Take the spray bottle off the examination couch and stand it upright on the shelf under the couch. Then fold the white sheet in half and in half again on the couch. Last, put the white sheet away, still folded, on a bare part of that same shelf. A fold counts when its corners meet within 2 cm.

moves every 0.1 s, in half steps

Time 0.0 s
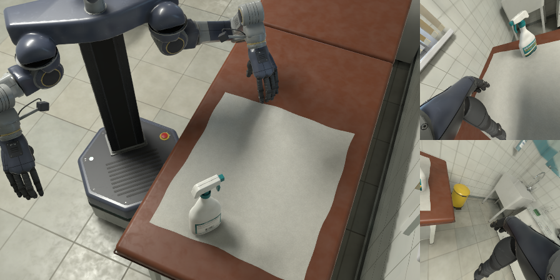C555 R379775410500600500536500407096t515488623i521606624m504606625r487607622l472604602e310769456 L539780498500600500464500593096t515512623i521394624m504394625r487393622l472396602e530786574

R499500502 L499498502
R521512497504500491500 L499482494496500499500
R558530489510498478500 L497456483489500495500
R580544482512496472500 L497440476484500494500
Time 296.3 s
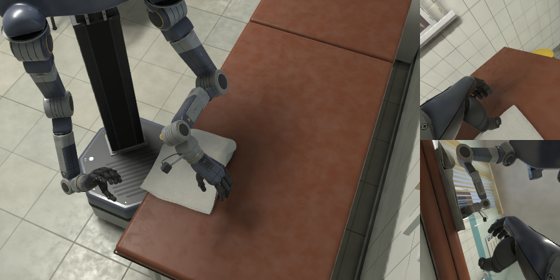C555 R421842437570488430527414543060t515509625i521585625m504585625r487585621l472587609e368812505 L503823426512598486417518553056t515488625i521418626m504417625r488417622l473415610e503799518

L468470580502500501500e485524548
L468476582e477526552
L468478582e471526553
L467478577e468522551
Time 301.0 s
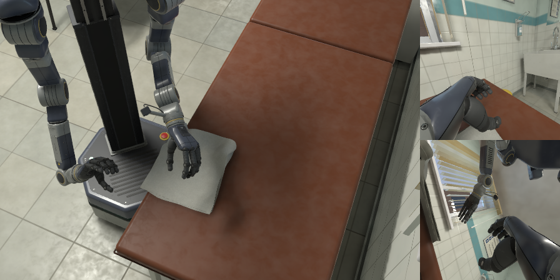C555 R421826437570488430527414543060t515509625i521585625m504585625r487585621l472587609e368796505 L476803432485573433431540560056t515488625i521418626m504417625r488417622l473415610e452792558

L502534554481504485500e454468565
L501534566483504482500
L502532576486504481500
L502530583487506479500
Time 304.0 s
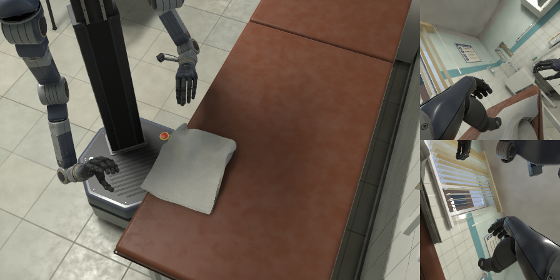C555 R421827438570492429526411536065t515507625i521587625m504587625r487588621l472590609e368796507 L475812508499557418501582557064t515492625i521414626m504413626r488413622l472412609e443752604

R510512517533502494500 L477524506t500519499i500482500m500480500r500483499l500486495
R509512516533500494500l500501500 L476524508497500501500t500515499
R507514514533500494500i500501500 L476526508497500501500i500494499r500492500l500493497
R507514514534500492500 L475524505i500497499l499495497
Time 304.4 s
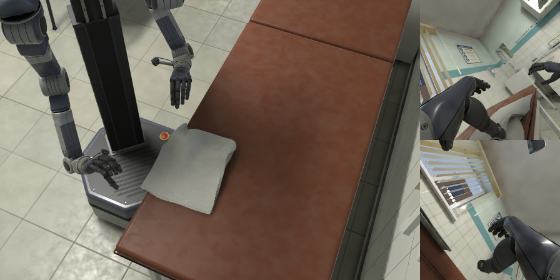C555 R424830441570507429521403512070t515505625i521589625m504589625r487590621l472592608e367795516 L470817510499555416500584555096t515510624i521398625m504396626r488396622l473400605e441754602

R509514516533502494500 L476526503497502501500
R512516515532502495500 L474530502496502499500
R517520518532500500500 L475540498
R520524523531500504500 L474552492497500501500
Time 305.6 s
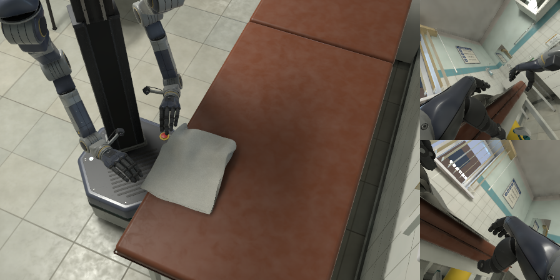C555 R437846451564547439534412468070t515504625i521589625m504589625r487590621l472592608e366790531 L459845501499550413501587550096t515510623i521397625m504396625r488395622l472400605e444776586

hold
hold
R514498493t500504500i500496500m500496500r500495500l500496501 L509490487
R532496485i500495500m500495500l500495501 L521484473
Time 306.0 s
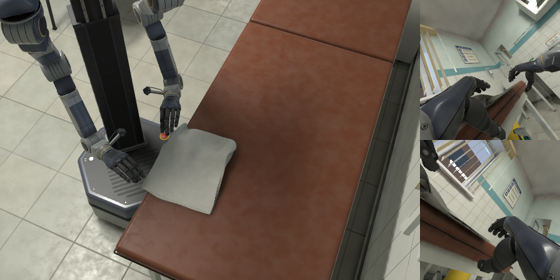C555 R439846450564547439534412468066t515506625i521587625m504587625r487587621l473588610e366790531 L461843499499550413501587550096t515510623i521397625m504396625r488395622l472400605e444776586

R533496484t500504500i500495500m500495500r500495500l500496500 L524488475e502504494
R525498488t500504500i500496500m500496500r500497500l500500499 L522494481e503508492
R521498490t500507500i500496500m500498500l499501498 L520498485e507510493
R522496493t500502500i500499500l499505498 L519500486e509510494
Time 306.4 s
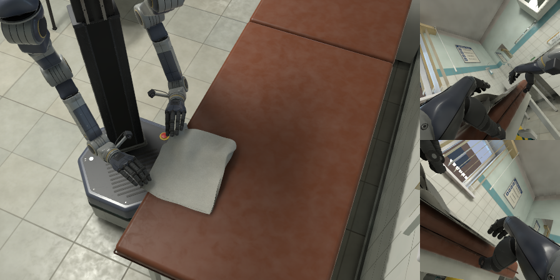C555 R445845447564547439534412467055t515512625i521582625m504583625r487584621l473583610e367792527 L465842494499550413501587550096t515510623i521397625m504396625r488395622l472400605e445777585

R523496491t500508500i500495500m500497500l499501498 L522500486e510510492
R520496492t500499500i500501500m500499500 L521500487e508508491
R511498495l500499500 L510500492
Rm500501500 L502500497
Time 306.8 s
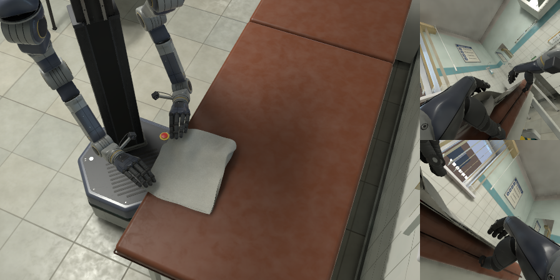C555 R449845446563547439534412467054t515513625i521582625m504582625r487583621l472585609e368792524 L469843492499550413501587550096t515510623i521397625m504396625r488395622l472400605e447779583

hold
Rt500499500
Rt500504500i500496500m500496500r500496500l500495500 Lt500493501i500502500m500504500r500503500l500505502
Rt500505500i500495500m500495500r500495500 Lt500492501i500503500r500504500
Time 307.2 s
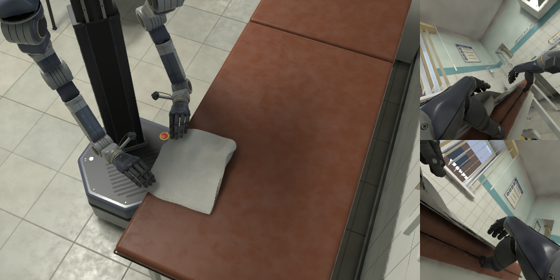C555 R449845446564547439534412468052t515514625i521580625m504580625r487581621l472582609e368792524 L469843492499550413501587550092t515506624i521400626m504398625r488397622l473404607e447779583

Ri500495500m500495500r500495500l500495500 Li500502500m500505500r500504500l500506503
Rt500504500i500495500m500495500r500495500l500495500 Lt500495500m500505500r500504500l499506502
Rt500504500i500495500m500495500r500495500l500495500 Lt500496500i500497498m500505500r500504500l499505501
Rt500504500i500495500m500495500r500495500l500495500 Lt500496500i500496498m500505500r500504500l500506501
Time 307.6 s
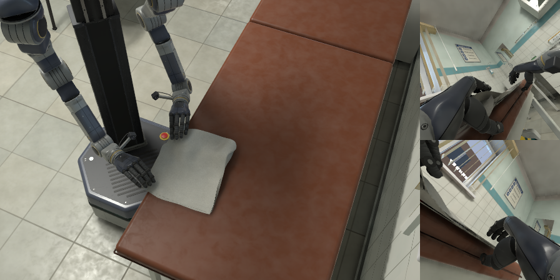C555 R449845446564547439534412468038t515519625i521573625m504573625r487574621l472575609e368792524 L469843492499550413501587550079t515499625i521405627m504405625r488403622l472414609e447779583

Rt500504500i500495500m500495500r500495500l500495500 Lt500496500i500491498m500505500r500504500l500505500
Rt500504500i500495500m500495500r500495500l500495500 Lt500496500m500505500r500504500l500504500
Rt500505500i500495500m500495500r500495500l500495500 Lt500496500m500505500r500504500l500504500
Rt500505500i500495500m500495500r500495500l500495500 Lt500496500m500505500r500504500l500504500
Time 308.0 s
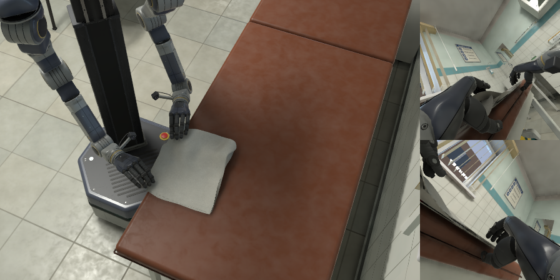C555 R449845446564547439534412468028t515524625i521568626m504567625r487569621l472569609e368792524 L469843492499550413501587550076t515495625i521398626m504411625r488407622l473419609e447779583

Rt500505500i500495500m500495500r500495500l500495500 Lt500496500m500505500r500504500l500504500
Rt500505500i500494500m500495500r500495500l500495500 Lt500496500m500505500r500504500l500504500
Rt500505500i500494500m500495500r500495500l500495500 Lt500496500m500505500r500504500l500504500
Rt500505500i500494500m500495500r500495500l500495500 Lt500496500m500505500r500505500l500504500
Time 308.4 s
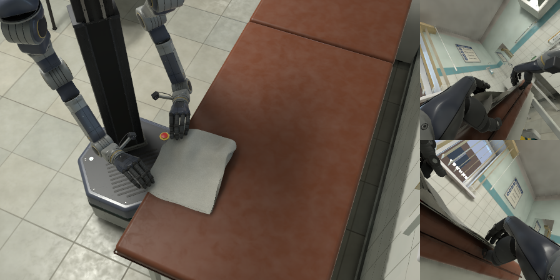C555 R449845446564547439534412468016t515530625i521561626m504561626r487562621l472563609e368792524 L469843492499550413501587550068t515490625i521398625m504417625r488412622l473424609e447779583

Rt500505500i500494500m500495500r500495500l500495500 Lt500496500m500505500r500504500l500504500
Rt500505500i500493500m500494500r500495500l500495500 Lt500496500m500505500r500505500l500504500
Rt500506499i500492499m500494499r500495500l500495500 Lm500505500r500505500l500504500
Rt500506500i500491499m500493499r500495500l500495500 Lt500497500m500505500r500505500l500504500
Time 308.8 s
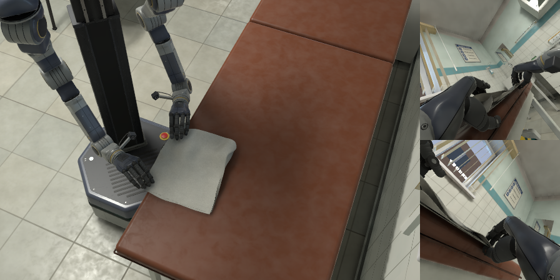C555 R448844446564546439534411468007t516535625i522557627m504557626r487556622l472557609e368792524 L469843492499550413501587550061t515486625i521398625m504423626r488418622l472429609e447779583

Ri500495499m500493499r500495500l500495500 Lt500497500m500505500r500505500l500505500
Rt499502499i499496498m500492499r500495500l500495500 Lt500497500m500505500r500505500l500505500
Rt500511497i499489497m500494498r500493500l501495500 Lt500496500m500506500r500505500l500506500
Rt502526491i498483494m501491495 Lm500506500r500505500l500506500
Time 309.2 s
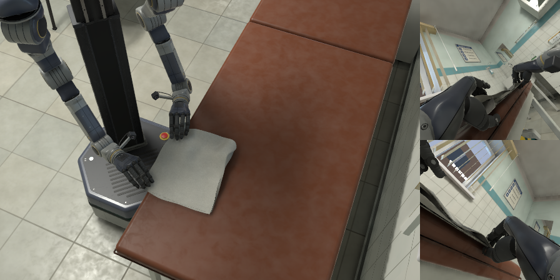C555 R449843446564546438533411468006t515533626i521555627m503554627r487550622l472550609e368792524 L469843492499550413501587550054t515482625i521398625m504430626r488425622l472436610e447779583

R500508500t504537484i498477490m501489493 Lt500496500m500506500r500505500l500506500
Rt505539481i498475489m501488493r502493497l500499500 Lt500496500m500506500r500505500l500506500
Lt500496500m500506500r500505500l500506500
L500500500t500496500m500506500r500506500l500506500
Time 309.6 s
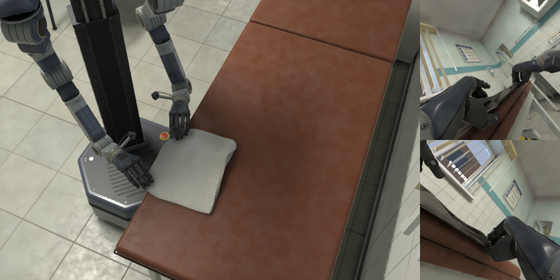C555 R449843446564545438533411469003t515536625i521555627m502554626r487550623l473549609e368792524 L469842492499550413501587550046t515478625i521398625m504437626r488431622l472443610e447779583

Lt500496500m500506500r500506500l501507499
Lt500496500m500506500r500506500l501507499
Lt500495500m500507499r500506500
Lt500495500m500507499r500506500
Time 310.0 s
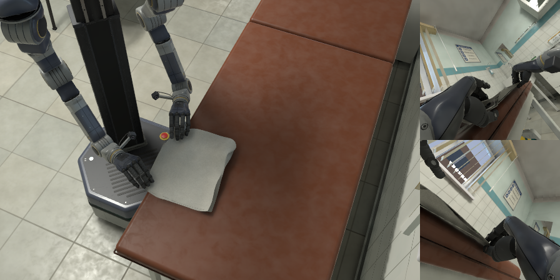C555 R449843446564545438533411470003t515537625i521555627m502554626r487550623l473549609e368792524 L469842492499550413501587550037t515473625i521398625m504443626r488439622l472449609e447779583

Lt500495500m500507499r500506500
Lt500495500m500507499r500506500
Lt500495500m500507499r500506500l500502500
Lt500495500m500508499r500506500
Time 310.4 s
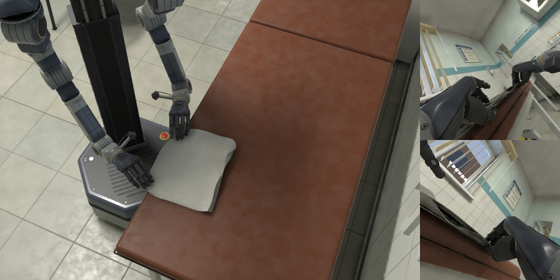C555 R449843446564545438533411470003t515537625i521555627m502554626r487550623l473549609e368792524 L469842492499550413501587550031t515469625i521398625m504447627r488447622l472449610e447779583

Lt500494499m500503498r500506499
Lt500493499r500506499
Lt501486496i500505502m501509496r500483499l499486500
Lt502476490i500512503m501513495r500482499l500477500
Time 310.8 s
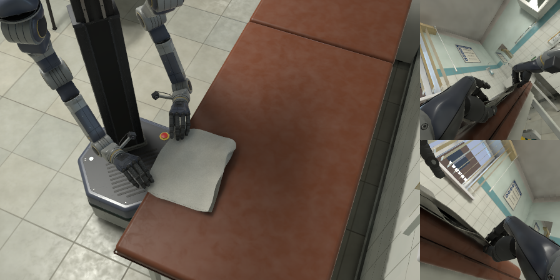C555 R449843446564545438533411470003t515537625i521555627m502554626r487550623l473549609e368793524 L469842492499550413501587550025t515463624i521401626m503446627r487440622l471443610e447779583

Lt504468484i500518503m502516493
Ll501491499
Lt503474487i500508501r500499500
R500512500 Lm500519491r500503499
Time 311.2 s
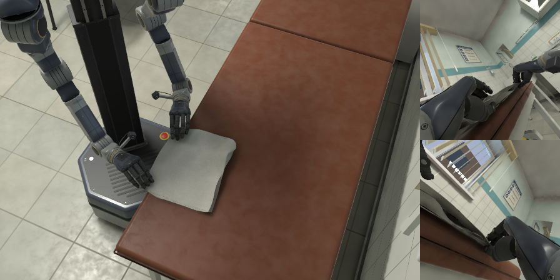C555 R449843446564545438533411470003t515537625i521555627m502554626r487550623l473549609e368792524 L469842492500549413501587549011t518456622i521417629m506443628r487430622l472429609e447779583

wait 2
Lt501478488r500499500
hold
R500510500
Lr500501500
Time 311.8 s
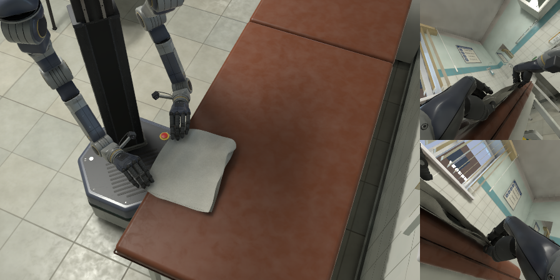C555 R449843446564545438533411469003t515537625i521555627m502554626r487550623l473549609e368792524 L469842492499549413501587549009t518454622i521418629m504442629r487432621l472429609e447779583

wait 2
Lr500499500
R500510500
hold
Lr500501500
R501508498 L496508499
hold
Lr500499500
L498506499
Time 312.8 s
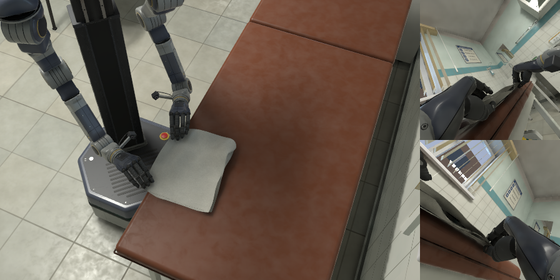C555 R449843446564545438533411469003t515537625i521555627m502553626r487550623l473549609e368792524 L469842492500549413501587549009t518454622i521418629m504442629r487432621l472429609e447779583

L499508497
Lr500501500
hold
L498506499
L501508498r500499500
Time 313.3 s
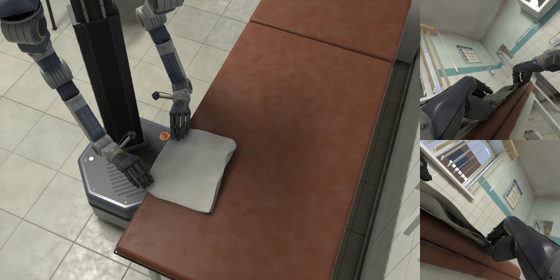C555 R449843446564545438533411469003t515537625i521555627m502553626r487550623l473549609e368792524 L470842492499549413501587549009t518454621i521418629m504442629r487433621l472429609e447779583

hold
hold
L499506497r500501500
hold
L499508497
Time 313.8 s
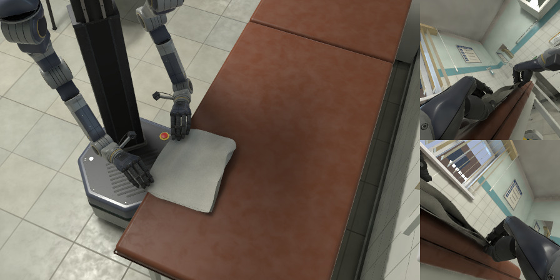C555 R449843446564545438533411469003t515537625i521555627m502553626r487550623l473549609e368792524 L470842492499549413501587549007t519452621i521418629m504442629r487433621l472429609e447779583

Lr500499500
L501508498
hold
Lt500483490r500501500
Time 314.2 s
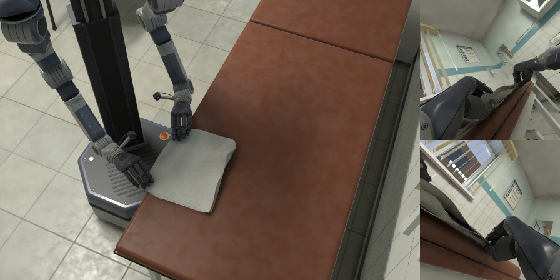C555 R449843446564546438533411469003t515537625i521555627m502553626r487550623l473549609e368792524 L471842491499549413501587549005t519450620i521418629m504441629r487432621l472429609e448779583

hold
hold
R500496500 L496494499r500499500
R500480500 L496480499
R499472502 L494472501
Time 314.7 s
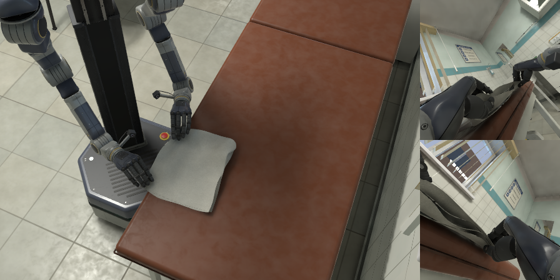C555 R449840446564547439534412468001t515538624i521555627m502552626r487549623l473549609e367792527 L470839491499550413501587550000t520445617i520417629m504445628r487432621l472429609e447778584

R497466501 L498468503t499490494r500501500
R497466501t504535483 L498466503
R496466502 L498466503i500501500
R494468501 L497466505r500499500
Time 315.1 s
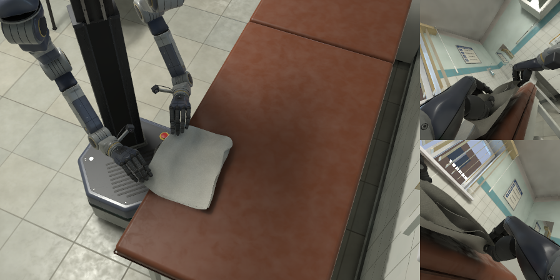C555 R448833446564547439534412468000t515538624i521555627m502552626r487550623l473549609e366789532 L470832492499550413501587550000t522444616i520417629m504448628r487433621l472429609e445774589

R497470501 L497470505
R498480499 L498482503r501500500
L499494502r501502500
R498500499
hold
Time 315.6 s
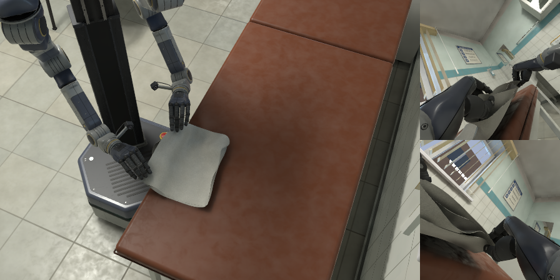C555 R448829447564547439534412468000t515538624i521555627m502552626r487550623l473549609e365788535 L469829492499550413501587550000t522443616i520417629m504449627r488434621l472429609e444771591

Lr499498500
Lr499497501
Lr500498500
Lr500501500e524498514
Le550494526
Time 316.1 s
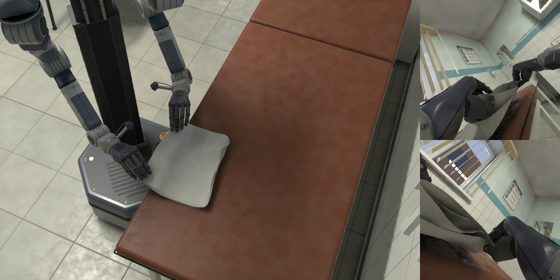C555 R448829446564547439534412468000t515538624i521555627m502552626r487550623l473549609e365788535 L469829492499550413501587550000t522443616i520417629m504449627r488432621l472429609e446771592

Lr500502500e563492528
Lr500499500e566492523
Lr500498500e568492517
L499500502500500500500e569492513
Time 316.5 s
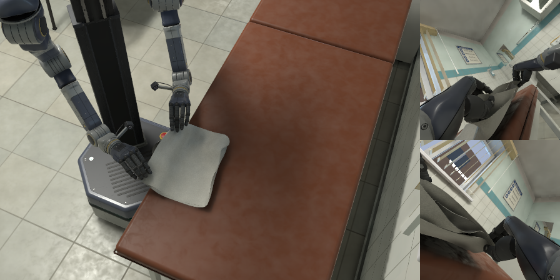C555 R448829447564547439534412468000t515538624i521555627m502552626r487550623l473549609e365788535 L469829492499550413501587550000t522443616i520417629m504449627r487432621l472429609e461769597

Lr500501500e568494507
Lr500503499e567494504
Le568494500
L499498502r501500500e568494493
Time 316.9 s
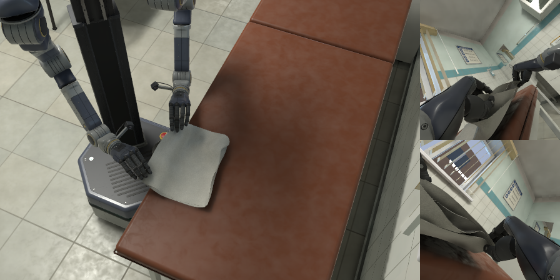C555 R448829446564547439534412468000t515538624i521555627m502552626r487550623l473549609e365789535 L469829492498550413501587550000t522443616i520417629m504449627r488434620l472429609e476769597

Lr500499501e568494488
Le567496483
Le565498479
Lr500498500e564498473
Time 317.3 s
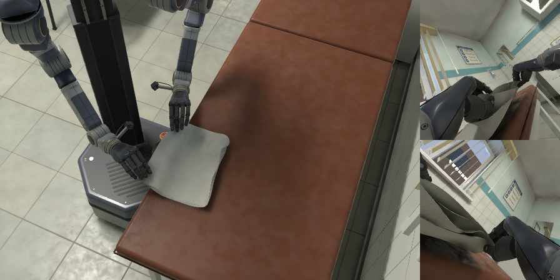C555 R448829447564547439534412468000t515538624i521555627m502552626r487550623l473549609e365789535 L469829492498550413501587550000t522443616i520417629m504449627r488433621l472429609e491768593

R498500499500500500500 Le563498468
Lr500499500e560500461
R498498499 L499498502r500503499e557498459
R499480504 L498480506e542486480
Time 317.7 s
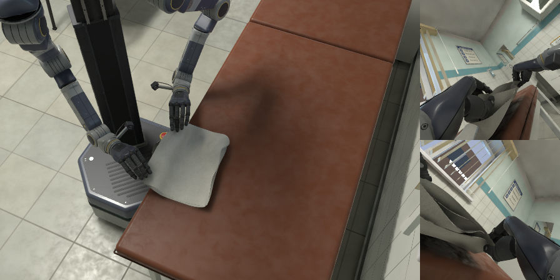C555 R448829447563547439534412468000t515538624i521555627m502552626r487550623l473549609e365788534 L469828492498550413501587550000t522443616i520417629m504449627r488433621l472429609e504767585

R502458508 L501458510e525470510
R502442516 L500442517r500499500e517458526
R502436523 L500436524e516450530
R501436527 L500436529e515446527
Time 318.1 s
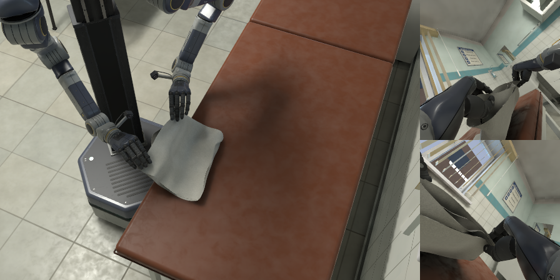C555 R449816451563547439535412468000t515538624i521555627m502552626r487550623l473549609e363785541 L470816496499550414501586550000t523443616i520416629m504450627r488433621l472429609e509759589

R499438531 L500438532r500501500e514444526
R498442535 L501442534497500501500e510446524
R498446535 L498444535e541454489
R494450537 L494448537497500501500r500499500e591474419
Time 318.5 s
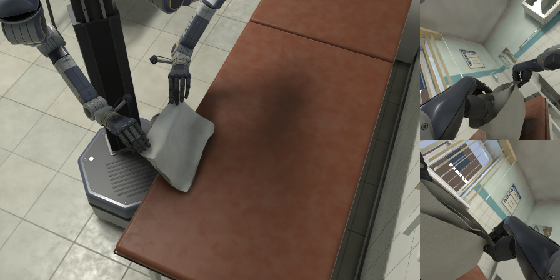C555 R449804458563547439534412468000t515538624i521555627m502552626r487550623l473549609e360778550 L470803504499549413501587549000t523442616i520416629m505451626r488434621l472429609e515747591

R490456539 L493458539497500501500e598494383
R486462542 L492464540e563502407
R479466549 L485466548r500501500e527502453
R473470554 L478470555498500499500e507502486
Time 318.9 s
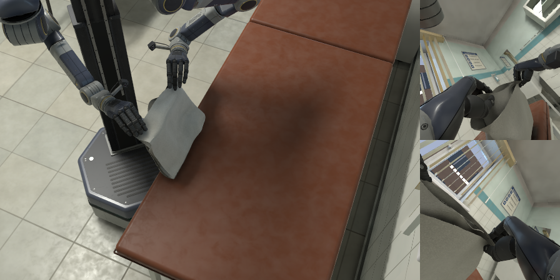C555 R446795469563547439535412468000t515538624i521555627m502552626r487550623l473549609e355769559 L468795514498549413501587549000t523442615i520416629m505451626r488433621l472429609e530746572

R473472554 L476472554e497504501
R478476548 L480476547497500501500r500499500e496502507
R481480538 L484480538e494502508
R484484530 L484484530e494502508
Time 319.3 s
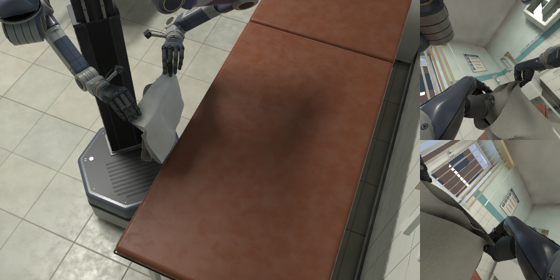C555 R441790479563547439535412468000t515538624i521555627m502552626r487550623l473549609e351757566 L464790524499548412501588548000t523442615i520416629m505451626r488433621l472429609e529746573

R484486528 L485486529498500499500r500501500e496504507
R487490523 L489488524
R493494510
Lr500499500
